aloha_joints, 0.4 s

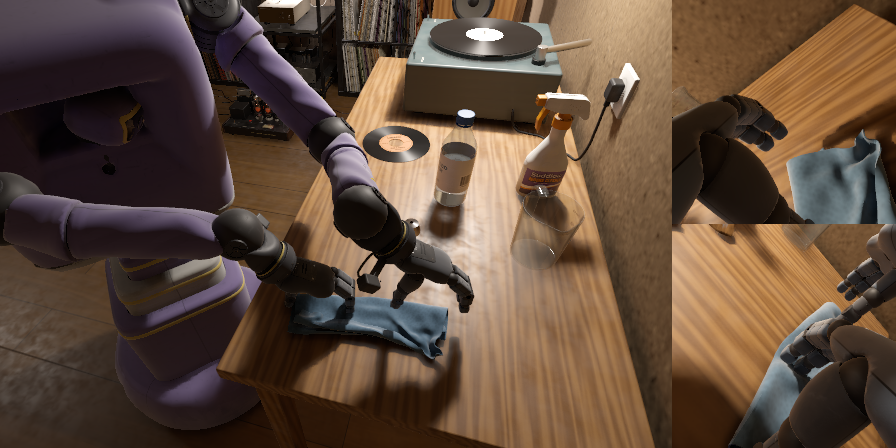R joints 80 -22 -95 44 -115 42 -166, 518 233 15, 1 0 -100, 52 85 1, 83, tips 17 -11 104, 26 92 106, 7 92 106. L joints 50 28 -30 84 1 -98 74, 628 372 49, 4 4 -100, -52 -85 -6, 83, tips 17 11 104, 26 -92 106, 7 -92 106. Torso joints 256. Camera 883 89 566, -65 33 -69, 48 87 -4
[0.876, 0.484, -0.530, 1.460, 0.021, -1.716, 1.293, 1.00, 0.017, 0.011, 0.104, 0.026, -0.092, 0.106, 0.007, -0.092, 0.106, 1.389, -0.385, -1.654, 0.766, -2.006, 0.734, -2.889, 1.00, 0.017, -0.011, 0.104, 0.026, 0.092, 0.106, 0.007, 0.092, 0.106, 0.256]

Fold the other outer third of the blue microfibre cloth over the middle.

[0.842, 0.493, -0.553, 1.416, 0.022, -1.643, 1.331, 1.00, 0.017, 0.010, 0.104, 0.026, -0.092, 0.106, 0.007, -0.091, 0.106, 1.387, -0.389, -1.654, 0.758, -2.000, 0.740, -2.896, 1.00, 0.017, -0.011, 0.104, 0.026, 0.091, 0.107, 0.007, 0.091, 0.107, 0.256]
